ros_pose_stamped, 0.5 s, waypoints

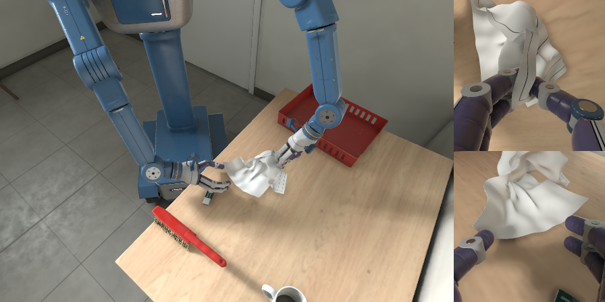R 526 186 40, 1 93 -37, 98 7 21, 72, tips 0 -45 145, 12 44 147, -12 44 146. L 535 386 95, 1 -42 -91, -34 85 -40, 0, tips 0 7 146, 12 -4 148, -12 -5 146. Camera 996 153 799, -60 6 -80, 13 99 -2
right_pose: {position: {x: 0.5258, y: 0.1856, z: 0.0398}, orientation: {x: -0.521, y: -0.644, z: -0.441, w: 0.346}}
right_gripper: {position: 0.0720}
right_thumb: {thumb_x: 0.0000, thumb_y: -0.0452, thumb_z: 0.1452}
right_index: {index_x: 0.0115, index_y: 0.0438, index_z: 0.1469}
right_middle: {middle_x: -0.0115, middle_y: 0.0440, middle_z: 0.1463}
left_pose: {position: {x: 0.5353, y: 0.3860, z: 0.0948}, orientation: {x: 0.168, y: -0.962, z: 0.214, w: 0.033}}
left_gripper: {position: 0.0000}
left_thumb: {thumb_x: 0.0000, thumb_y: 0.0066, thumb_z: 0.1459}
left_index: {index_x: 0.0115, index_y: -0.0041, index_z: 0.1478}
left_middle: {middle_x: -0.0115, middle_y: -0.0047, middle_z: 0.1463}

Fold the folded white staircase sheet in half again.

right_pose: {position: {x: 0.5256, y: 0.1857, z: 0.0397}, orientation: {x: -0.522, y: -0.644, z: -0.440, w: 0.346}}
right_thumb: {thumb_x: 0.0000, thumb_y: -0.0456, thumb_z: 0.1453}
right_index: {index_x: 0.0115, index_y: 0.0442, index_z: 0.1469}
right_middle: {middle_x: -0.0115, middle_y: 0.0446, middle_z: 0.1460}
left_pose: {position: {x: 0.5525, y: 0.3712, z: 0.0952}, orientation: {x: 0.089, y: -0.972, z: 0.210, w: 0.050}}
left_thumb: {thumb_x: 0.0000, thumb_y: -0.0055, thumb_z: 0.1405}
left_index: {index_x: 0.0115, index_y: 0.0074, index_z: 0.1426}
left_middle: {middle_x: -0.0115, middle_y: 0.0030, middle_z: 0.1432}
